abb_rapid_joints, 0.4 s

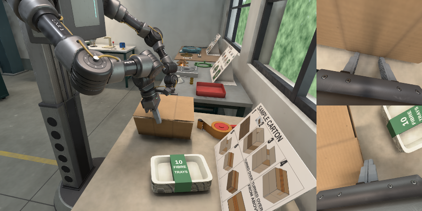R joints 51 25 -74 95 -78 -51 -34, 503 -159 163, 31 0 -95, 2 -100 0, 0. L joints 57 27 -117 58 -22 18 -141, 496 214 16, 1 -49 -87, -100 -3 1, 49. Torso joints 930. Base. Camera 629 -845 589, -16 88 -45, 98 19 2
T_ROB_R: MoveAbsJ [51.0,25.1,-74.4,95.3,-78.2,-50.8,-33.8], vmax, fine, tool0;
T_ROB_R: g_MoveTo 0.0;
T_ROB_L: MoveAbsJ [56.8,27.3,-116.9,58.2,-21.9,17.7,-140.7], vmax, fine, tool0;
T_ROB_L: g_MoveTo 49.3;
Set_torso [930.1];
Set_base [0.0,0.0,0.0];

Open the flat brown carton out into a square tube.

T_ROB_R: MoveAbsJ [58.2,16.8,-83.1,85.4,-77.3,-40.3,-29.6], vmax, fine, tool0;
T_ROB_R: g_MoveTo 5.0;
T_ROB_L: MoveAbsJ [52.2,26.6,-113.9,50.5,-15.3,30.8,-143.6], vmax, fine, tool0;
